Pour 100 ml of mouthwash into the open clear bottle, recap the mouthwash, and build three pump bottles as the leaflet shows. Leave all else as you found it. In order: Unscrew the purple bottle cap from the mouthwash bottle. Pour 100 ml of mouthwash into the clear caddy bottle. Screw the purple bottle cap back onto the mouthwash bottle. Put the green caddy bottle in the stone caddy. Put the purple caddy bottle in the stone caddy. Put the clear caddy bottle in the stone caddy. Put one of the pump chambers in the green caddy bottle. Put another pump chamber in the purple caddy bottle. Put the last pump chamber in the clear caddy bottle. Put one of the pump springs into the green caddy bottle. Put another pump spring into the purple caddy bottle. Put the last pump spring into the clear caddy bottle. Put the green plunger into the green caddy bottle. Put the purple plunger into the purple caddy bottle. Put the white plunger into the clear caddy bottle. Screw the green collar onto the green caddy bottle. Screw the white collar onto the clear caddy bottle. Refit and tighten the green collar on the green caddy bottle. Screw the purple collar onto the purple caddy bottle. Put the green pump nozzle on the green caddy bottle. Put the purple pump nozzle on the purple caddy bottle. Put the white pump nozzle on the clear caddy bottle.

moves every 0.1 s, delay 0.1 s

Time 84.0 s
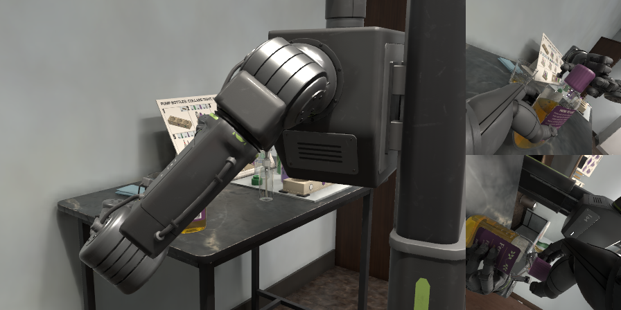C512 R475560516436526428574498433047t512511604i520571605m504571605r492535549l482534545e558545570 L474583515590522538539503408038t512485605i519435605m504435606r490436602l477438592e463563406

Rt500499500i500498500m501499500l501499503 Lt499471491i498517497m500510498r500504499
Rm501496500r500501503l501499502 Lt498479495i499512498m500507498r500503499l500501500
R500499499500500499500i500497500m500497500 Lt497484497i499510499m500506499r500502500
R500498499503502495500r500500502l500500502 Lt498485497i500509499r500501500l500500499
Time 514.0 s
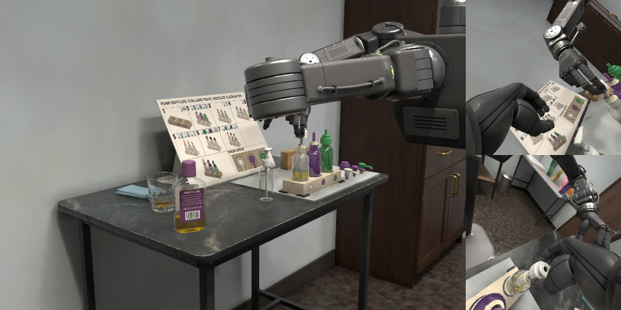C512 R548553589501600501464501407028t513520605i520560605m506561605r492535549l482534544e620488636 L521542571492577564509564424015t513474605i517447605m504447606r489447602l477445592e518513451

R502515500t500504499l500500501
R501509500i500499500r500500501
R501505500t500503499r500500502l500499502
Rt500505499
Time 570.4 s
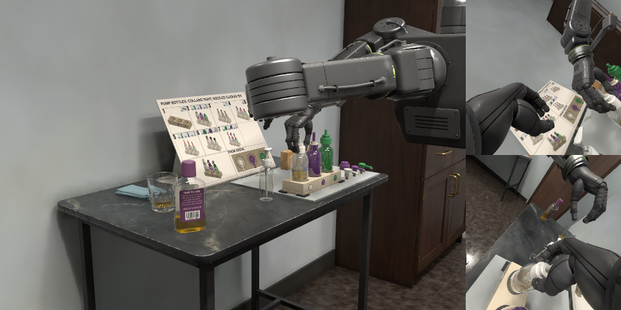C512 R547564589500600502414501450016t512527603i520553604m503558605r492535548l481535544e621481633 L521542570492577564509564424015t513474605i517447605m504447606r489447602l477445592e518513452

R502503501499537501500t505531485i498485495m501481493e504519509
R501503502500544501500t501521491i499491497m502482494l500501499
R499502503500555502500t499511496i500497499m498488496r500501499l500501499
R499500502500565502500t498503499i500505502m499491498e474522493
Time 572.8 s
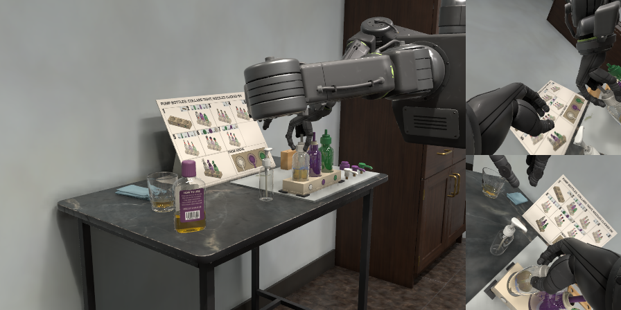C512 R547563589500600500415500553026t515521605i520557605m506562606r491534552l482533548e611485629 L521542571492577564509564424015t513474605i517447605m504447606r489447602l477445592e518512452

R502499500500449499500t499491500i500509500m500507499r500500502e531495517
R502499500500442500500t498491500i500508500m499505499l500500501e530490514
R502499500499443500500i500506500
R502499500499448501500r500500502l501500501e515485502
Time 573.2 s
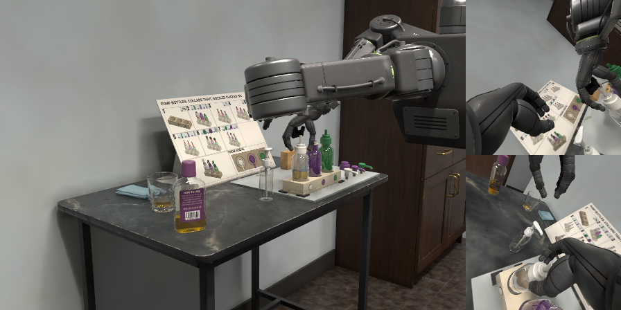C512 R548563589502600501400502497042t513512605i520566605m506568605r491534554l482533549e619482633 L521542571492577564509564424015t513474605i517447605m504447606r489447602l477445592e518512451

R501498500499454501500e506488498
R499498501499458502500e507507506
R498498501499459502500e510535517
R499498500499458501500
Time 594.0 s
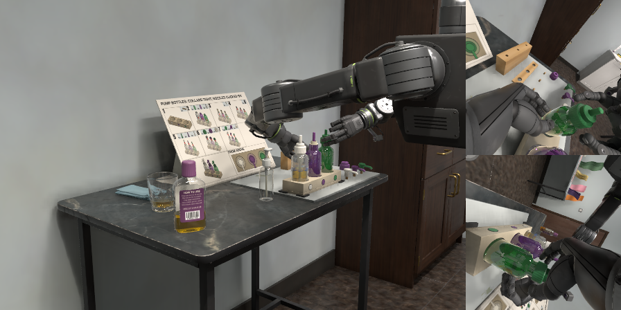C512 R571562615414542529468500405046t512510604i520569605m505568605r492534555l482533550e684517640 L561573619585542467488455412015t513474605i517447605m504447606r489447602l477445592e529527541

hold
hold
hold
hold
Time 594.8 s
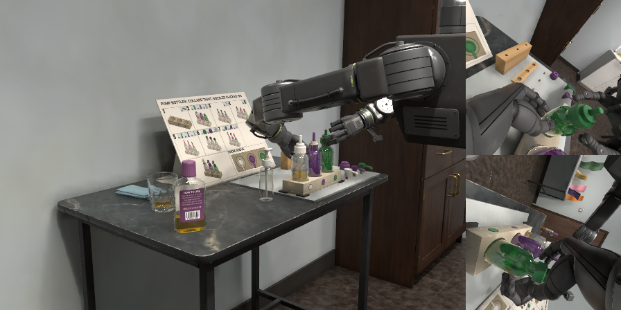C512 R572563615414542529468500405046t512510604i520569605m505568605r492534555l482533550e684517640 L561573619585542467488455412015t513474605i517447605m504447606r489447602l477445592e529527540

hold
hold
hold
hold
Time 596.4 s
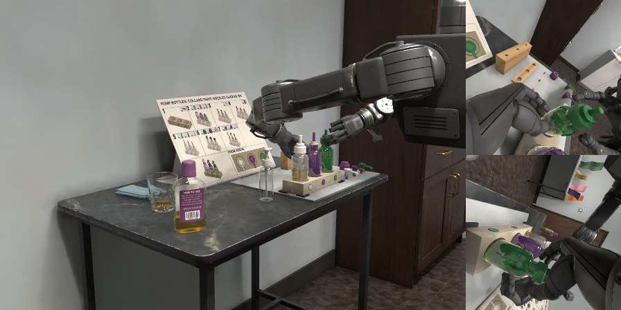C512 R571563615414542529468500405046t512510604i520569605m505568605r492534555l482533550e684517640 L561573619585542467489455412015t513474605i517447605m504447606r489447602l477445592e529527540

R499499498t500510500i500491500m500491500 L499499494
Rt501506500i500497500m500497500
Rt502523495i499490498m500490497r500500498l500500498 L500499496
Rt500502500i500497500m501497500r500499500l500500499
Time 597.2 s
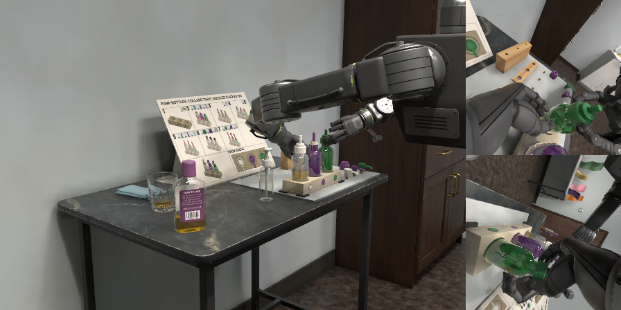C512 R571562615414542529468500405027t513521604i520561605m505560605r492534554l482533549e683517640 L561573618585542467489455412015t513474605i517447605m504447606r489447602l477445592e528527539

Ri497474489r500500498 L504500497
Rt508547469i497471488m501473487r500500498l501501498 L505499496
R500500498t507542472i497469487m506479490r500500498 L504499497
Rt505536478i498474491m505481492r500500498l501501498 L504499497
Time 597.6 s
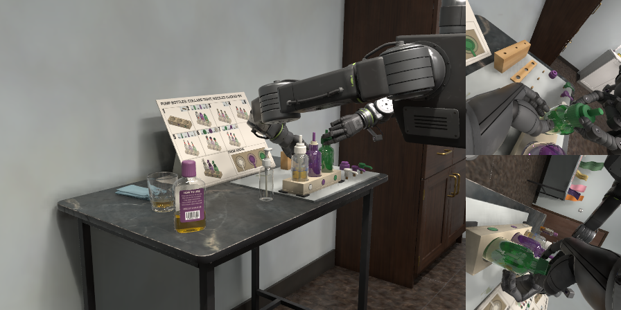C512 R571562615414542530468500405017t515528602i519561605m500555604r492534552l483534546e684517640 L562573617585542467489455412014t512474605i517447605m504447606r489447602l477445592e528527538

Rt502530484i499477493m504484493r500500498l500500498 L505500497
Rt501525490i498481495m505489496r500500498
R500501498500500500500t500518494i498485496m505493497r500500498l500500498 Lt503499499
Rt497510498i498490498m503497499r500501498
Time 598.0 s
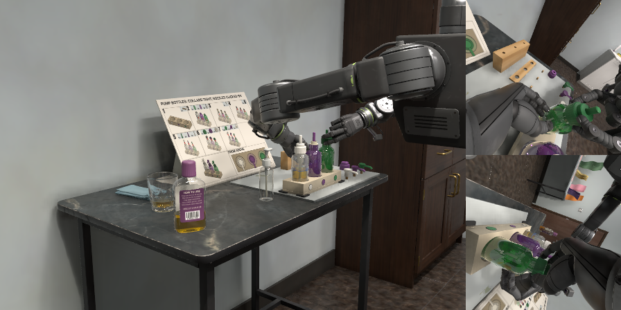C512 R571561615414542530467500405020t516525603i521561606m502554604r492533549l482534544e684517640 L563573617585542467488455412015t510475605i517447605m504447606r489447602l477445592e527527538

R500504499t496504499i498493499m503500500r500501498l500500498
R500504499500500499500t497498500i499497499m503504501l500501499 Lt504498500
Rr499501501l500500502 Lt504498500
R500504499t497505499i499494499m503502501r499500503l500500504 Lt504498500
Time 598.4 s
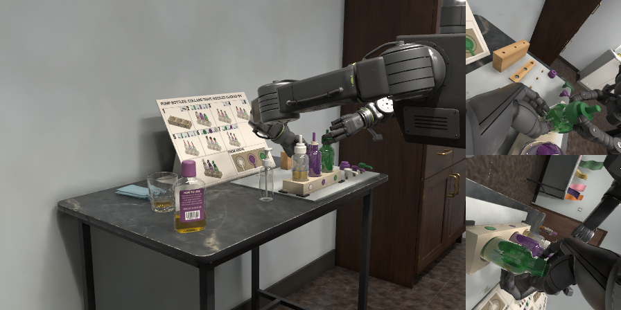C512 R571561615414541530467500406025t514520604i521562605m503555603r492534548l482534543e684517640 L563573617585542468489455412015t511475604i517447605m504447606r489447602l477445592e527527538

Rt500517495i498490498m502498500 Lt504498500
Rt503532487i497482496m501491498l500500501 Lt504498500
Rt506545473i496474491m501483493r500501499l500500499
Rr500501498 Lt504499500
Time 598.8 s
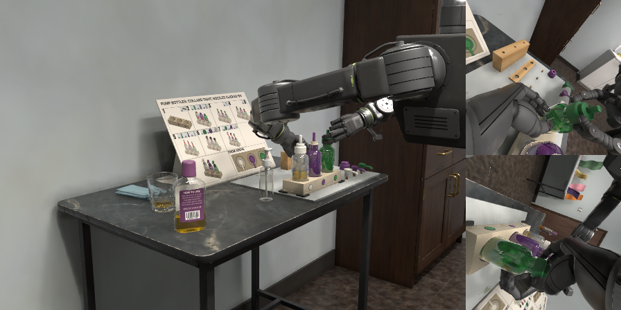C512 R571561615414542530467500406021t513523604i520561605m503553603r491535550l482534546e684517640 L563573617585542467488455412014t512474604i517447605m504447606r489447602l477445592e527527538

Rt506540477i497476492m502486494l500501498 L502499499t504499500
Rt506534483i498479494m502489496r500501498
Rt505527488i498483495m501492498l500501498
Rt503523491i498486496m501495499r500501498 Lt505499500
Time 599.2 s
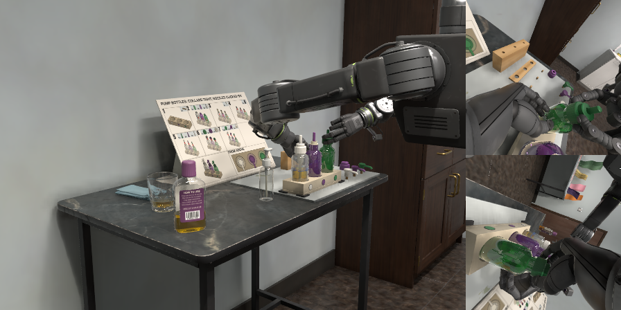C512 R571561615414541530467500405021t514524604i521561606m503553603r491536548l482535544e684517640 L563573617585542467488455412014t512474604i517447605m504447606r489447602l477445592e527527538

Rt503516495i498489498m501498501
Rt503512497i499492499m502501501
Rt503511497i499493499 Lt505499501
Rt503508498i499494499m502502501
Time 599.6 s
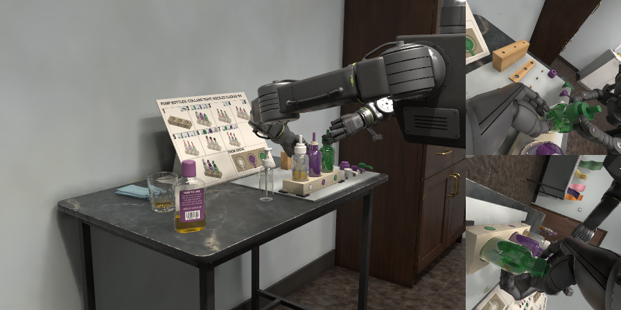C512 R571561615414541530467500405023t514522604i521561606m503554603r491536547l481535543e684517640 L563573617585542467488455412014t512474604i517447605m504447606r489447602l477445592e527527538

hold
Rt503514496i499492498m501501501r500500501
Rt503521493i498489498m501498501l501500501
Rt504529488i498484496m501494499 Lt505500500
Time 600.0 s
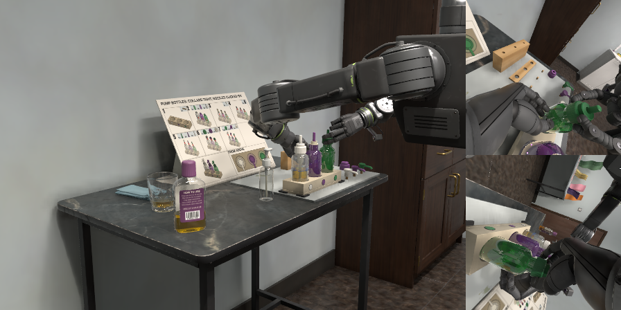C512 R571561615414541530467500406022t514522604i521561606m503554603r492536547l482535543e684517640 L563573617585542467488455412014t512473605i517447605m504447606r489447602l477445592e527527538

Rt505532485i498482495m501492498
Rt505530486i498483495m501493498 Lt505500499
Rt505527489i497484496m501494499r500500499l500500499
Rt505523491i497487497m501496500
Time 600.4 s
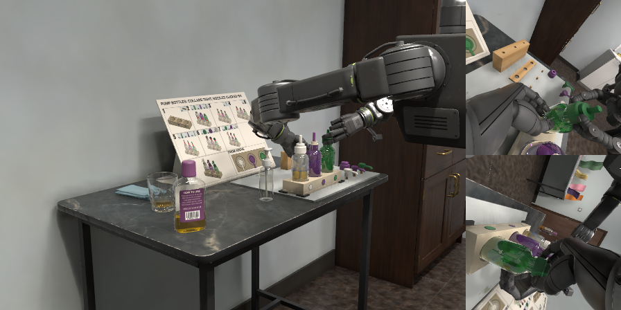C512 R571561615414541530467500405021t514523604i521561606m503553603r492536548l482535543e684517640 L563573617585542467488455412014t512474604i517447605m504447606r489447602l477445592e527527538

Rt505519494i498489498m501499501 Lt505500500
Rt505514496i499491498m501500501
Rt503510497i500493498m502501501
Rt502508498i499494499m502502501
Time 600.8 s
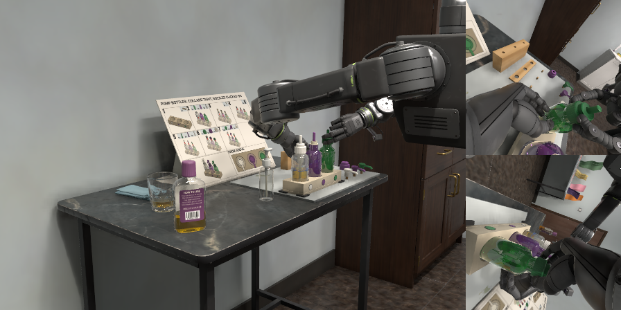C512 R571561615414541530467500405023t515522604i521561606m503554603r492536547l482535543e684517640 L563573617585542467488455412014t513474604i517447605m504447606r489447602l477445592e527527538

Ri499494499
Rt502515496i499492499m501501502r500500501l500500501
Rt503524491i499488497m501497500
Rt505533485i498482495m501492498
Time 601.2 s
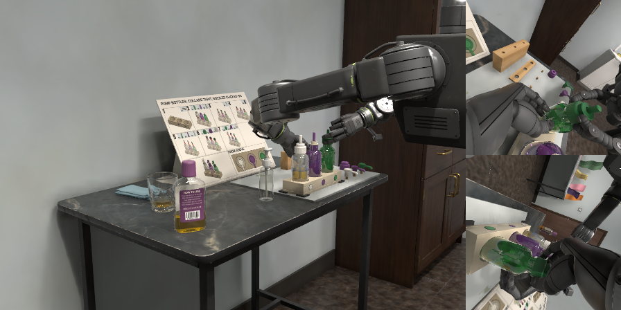C512 R571561615414541530467500406022t514523604i521561606m503554603r492536548l482535543e684517640 L563573617585542467488455412014t513474604i517447605m504447606r489447602l477445592e527527538

Rt505530486i497483495m501493498
Rt505527489i497484496m501494499r500500499
Rt505525490i498485496m501495499l500500499
Rt505521492i499487497m501497500
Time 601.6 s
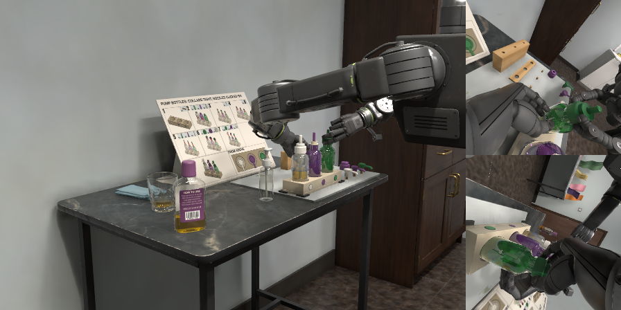C512 R571561615414541530467500405021t514523604i521561606m503553603r492536547l481535543e684517640 L563573617585542467488455412015t513474604i517447605m504447606r489447602l477445592e527527538

Rt504518494i499490498m501499501
Rt504515496i499492499m501500502 Lt505500501
Rt503512497i499493499m502501502
Rt503510498i499493499
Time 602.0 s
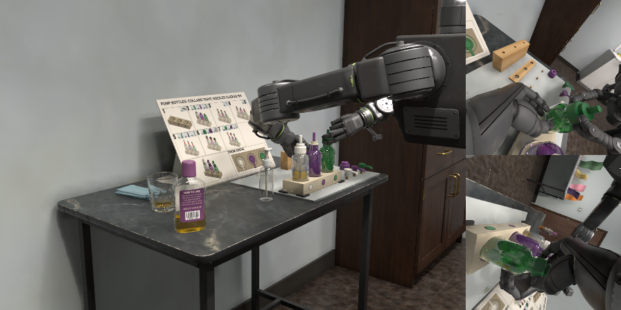C512 R571561615414541530467500405022t514522604i522561606m503554603r492536547l481535543e684517640 L563573617585542467488455412014t513474605i517447605m504447606r489447602l477445592e527527538

Rt502508498i499494499m502502501 Lt505500500
Rt501508498
Rt501509498r500500501l501500501
Rt502514496i498493498m501501501
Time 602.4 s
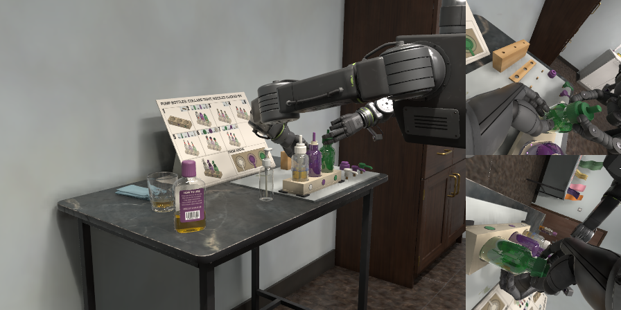C512 R571561615414541530467500406023t514522604i521561606m503553603r492536547l481535543e684517640 L563573617585542467488455412014t513474605i517447605m504447606r489447602l477445592e527527538

Rt503520494i498490498m501499501 Lt504500500
Rt503522492i498489497m501498500
Rt504526490i498486497m501496500r500500499
Rl500500499
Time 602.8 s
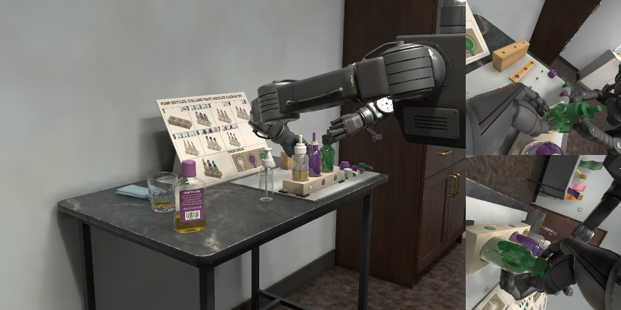C512 R571561615414541530467500406022t514523604i521561606m503554603r492536548l482535543e684517640 L563573617585542467488455412015t513474605i517447605m504447606r489447602l477445592e527527538

hold
Rt505522492i499487497m501497500
Rt504518494i499489498m501499501
Rt504515495i499491498 Lt504499500
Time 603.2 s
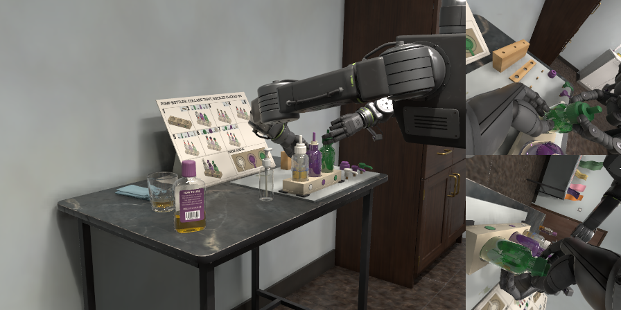C512 R571561615414541530467500405022t514523604i521561606m503554603r492536547l482535543e684517640 L563573617585542467488455412015t513474605i517447605m504447606r489447602l477445592e527527538

Rt504512496i499492498m501501501
Rt503511497i499493499
Rt502510498m502501502
Rt503516496i499492499
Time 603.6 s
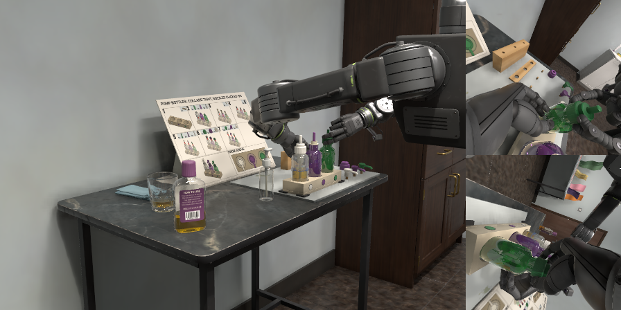C512 R571561615414541530467500405023t514522604i521561606m503554603r492536547l482535543e684517640 L563573617585542467488455412014t513474605i517447605m504447606r489447602l477445592e527527538

Rt504521493i498490498m501499501
Rt504517495i499491498m501500501
Rt503514496i499492498
Rt503512496m501501501
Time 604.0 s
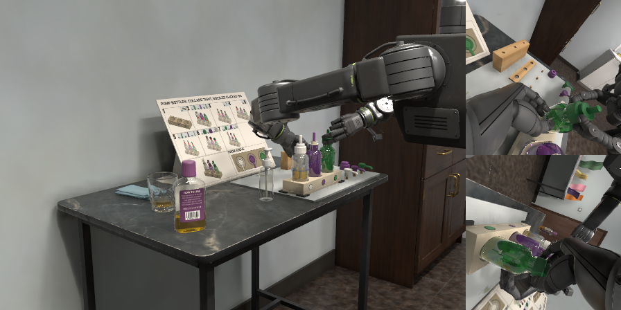C512 R571561615414541530467500405022t514523604i521561606m503554603r492536547l482535543e684517640 L563573617585542467488455412014t513474605i517447605m504447606r489447602l477445592e527527538

Rt502511497i499493499
Rt503512497
Rt503518494i499491498m501500501
Rt504520493i499489498m501499501
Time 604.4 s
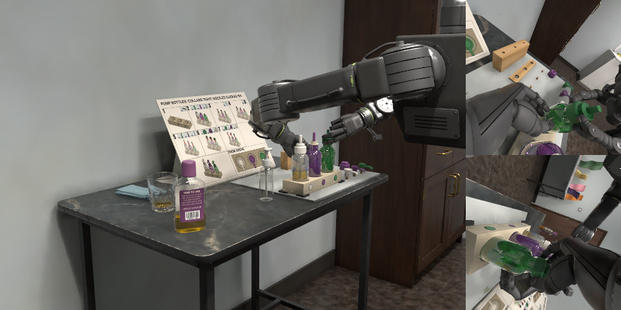C512 R571561615414541530467500405022t514522604i521561606m503554603r492536547l482535543e684517640 L563573617585542467488455412014t513474605i517447605m504447606r489447602l477445592e527527538

Ri499490498
Rt504518494
Rt504517495
Rt504516495i498491498
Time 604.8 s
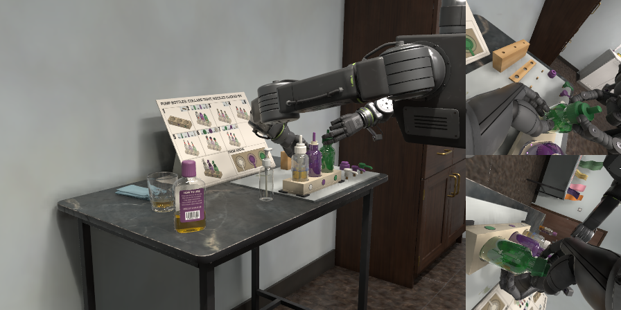C512 R571561615414541530467500405022t514523604i522561606m503554603r492536547l482535543e684517640 L563573617585542467488455412014t513474605i517447605m504447606r489447602l477445592e527527538

Rt504514496i499492498m501500501
Rt503511497i499493499m502501502
hold
Lt503499500
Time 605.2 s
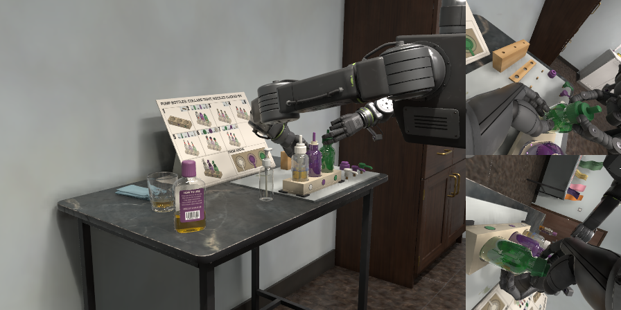C512 R571561615414541530467500405023t515522604i521561606m503554603r492536547l482535543e684517640 L563573617585542467488455412014t513474605i517447605m504447606r489447602l477445592e527527538

Rm501501501
Rt502511497
hold
hold
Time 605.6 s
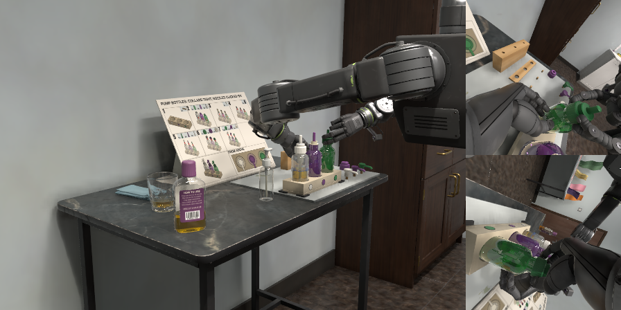C512 R571561615414541530467500405023t514522604i521561606m503554603r492536547l482535543e684517640 L563573617585542467488455412014t513474605i517447605m504447606r489447602l477445592e527527538

Rt503514496
Rt503515495i499492498
Rt503516495m501500501
Rt504517495i499491498
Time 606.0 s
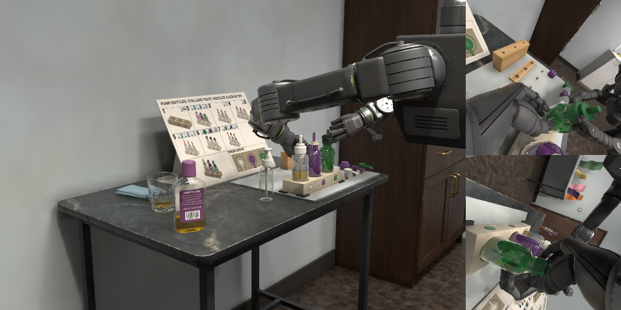C512 R571561615414541530467500405022t514523604i521561606m503554603r492536547l482535543e684517640 L563573617585542467488455412014t513474605i517447605m504447606r489447602l477445592e527527538

Rt504520493i498489498m501498501
Rt505523491i498488497m501497500
Rt505522492
Rt505521493m501498501
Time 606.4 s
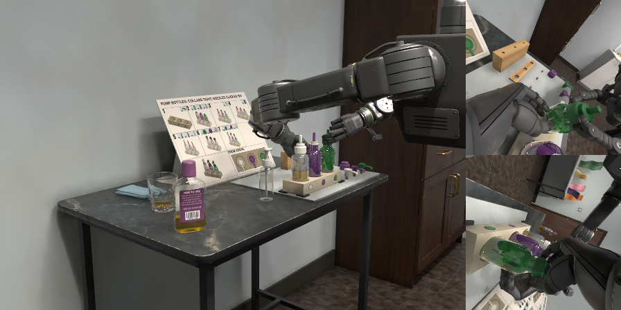C512 R571561615414541530467500405022t515523604i521561606m503554603r492536547l482535543e684517640 L563573617585542467488455412014t513474605i517447605m504447606r489447602l477445592e527527538

Rt505520493i499489498
Rt505518494i499490498m501499501
Rt504514496i499492499m501500501 Lt504499499
Rt502511497i499493499m502501501
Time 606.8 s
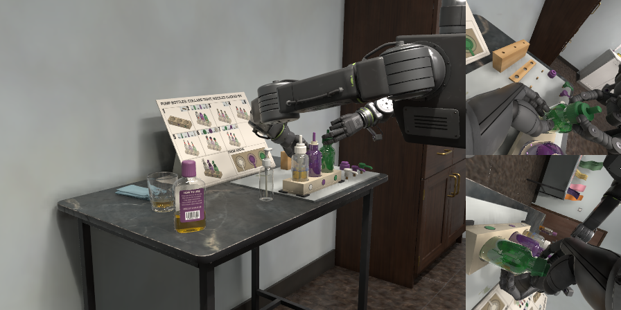C512 R571561615414541530467500405022t515523604i522561606m503554603r492536547l482535543e684517640 L563573617585542467488455412014t513474604i517447605m504447606r489447602l477445592e527527538

R500505499500499499500t502509498 L503500499
R500505499500496499500t501507499i499494499m502502502e501517496
R501505500500493498500t501508498l500500501e504525493 Lt503500500m500501500
R502505501500488498500t499509498i498493498m502500501 L504499499t501494499i500503499m500503499r500505500l500506500
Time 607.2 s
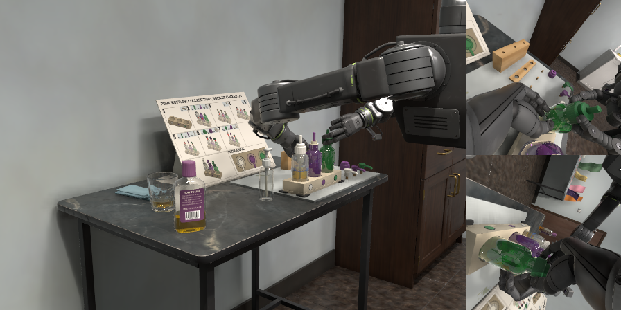C512 R571561615413542527471500404023t515521605i521561606m503553603r492536547l482535543e685521639 L563573617585542467489455412015t512475604i517447605m504447606r489447602l477445592e527527538

R502505502501484498500
R501505502501481498500t499510497i498492498m502500500
R501505502500479499500t500515496i498490498m501498500
R501505501500479499500t500520493i498487497m501496499
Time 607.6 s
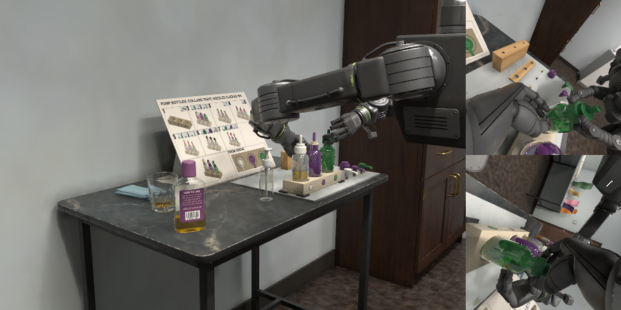C512 R571561615410543511489501401020t514523604i520560606m503552602r492536547l481535543e684526638 L564573617585542468489455412011t512472604i517447605m504450605r489452602l477451592e527527538

R501504501500482499500t501524491i498485496m501494499l500500499 L502500499
R501504500500488499500t502521492m502495499
Rt501519493i499486496 Lt501495499i500504499r500495500l500494500
Rt501517495i499487497m502497501 Lt501496499i500503500m500499500
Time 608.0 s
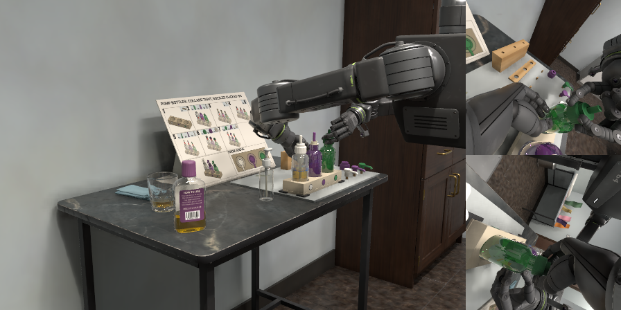C512 R570561615410543496504500400017t514525603i519560606m504551602r492536547l481535543e681529638 L564573617585542468489455412009t512471603i518449605m504450605r489451602l477450592e527527538

Rt500513496i499489497m501499501 Lt501498500i500502500
Rt500510497i499492498m501500501 Lt501500500i500501500
R502505499t500506499i500494499m501502502
Rt500504499i500495499m501503502 Lt501502500i500499500m500499500
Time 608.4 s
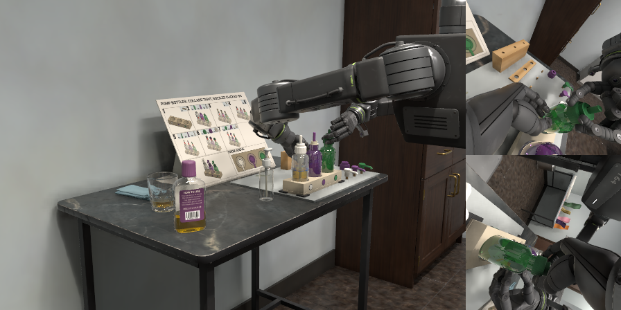C512 R570561615410543496505500400018t514524604i520560606m504551602r492536547l481535542e681529638 L563573617585542468489455412008t512470603i518449605m504449605r489447602l477445592e527527538

Rt500504499m502504502r500500501l501500501 Lt501502501
Rt499502500i500495499m502504503r500500502l501499502
Ri500496499m502505503 Lt501500500i500501500
Rt500505499i500495499m501504503r500499502
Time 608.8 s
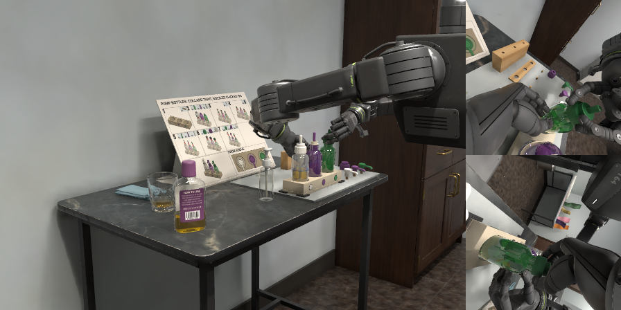C512 R570561615410543496505500400019t513523604i520560606m504550602r492536549l482534544e681529638 L564573617585542468489455412011t512471604i517449605m504448605r489447602l477445592e527527538

Rt500504499l500500501 Lt501500500i500501500
Rt500503499
Rt500502500i500496500m502505503
Rt500501500r500500501l500499501 Li500499500
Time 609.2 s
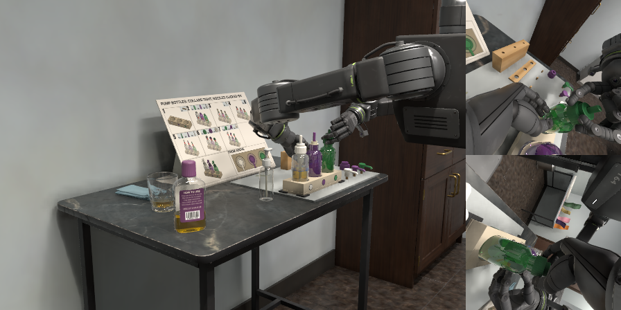C512 R570561615410543496505500400019t513523604i520560606m504550602r492535550l482534545e681529638 L564573617585542468489455412010t512471604i517449605m504448605r489447602l477445592e527527538

Ri500497499m502506503r500500502l501499502
Rt500501500 Lt501501500
Rr500500502
Rt500500499l500500501
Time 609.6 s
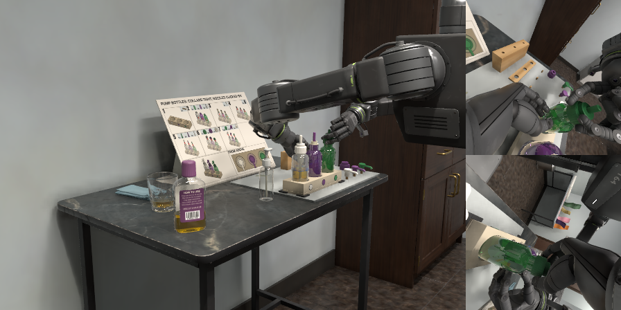C512 R570561615410543496505500400020t513523605i520560606m504550602r492535552l482533547e681529638 L564573617585542468489455412011t512472604i517448605m504448605r489447602l477445592e527527538

Rr500499502l500500501 Lt501497499i500502500m500501500
Rl500500501 Lt501492498i500504499m500502500
Rt500504499i499495499m501505502 Lt501490497i500505498
Rt501510498i499492499m501502502r500500499l500500499 Lt501492498i500504499
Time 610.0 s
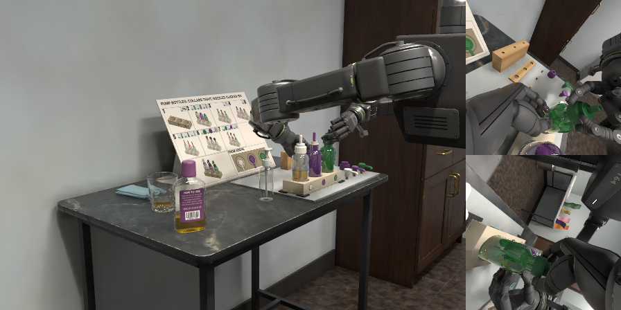C512 R570561615410543496505500400020t513523604i520560605m504550602r492534554l482533548e681529638 L563573617585542468489455412006t512468603i517450604m504450605r489447602l477445592e527527538

Rt501519494i499488497m501498500r500500498 Lt501498500i500502500
Rt502524491i498485496m501495499l500500498 Lt501501501i500500501m500499500
R502505500501498499500t502520493i499488496m501497500r500500498 Lt501503501i500499500
R502505500501493499500t502516495i499490497m501499501r500500498l501501498 Lt501504501m500498500
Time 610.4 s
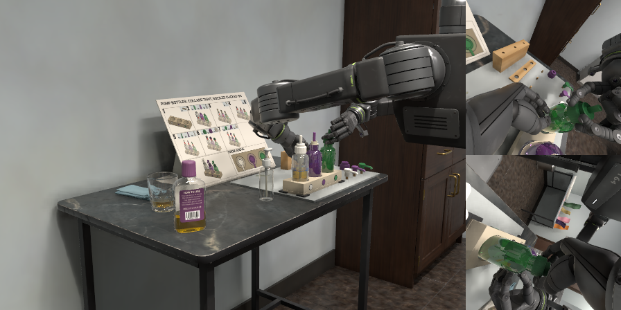C512 R570561615410543495505500400016t512525603i520558605m504549601r492534552l482533546e680529638 L563573617585542468489455412004t512467603i517451605m504449605r489447602l477445592e527527538

R502505501501488499500t501511497i499492498m501501502r500500498 Lt501504501i500498500
R501505501501483498500t501508499i499494499m501503503r500500498l500501498 Li500498501
R501505501501480498500t501505499i500495499m501504503r500501498
R501505501501478498500t500503499i500495499m501505503 Lt500502501
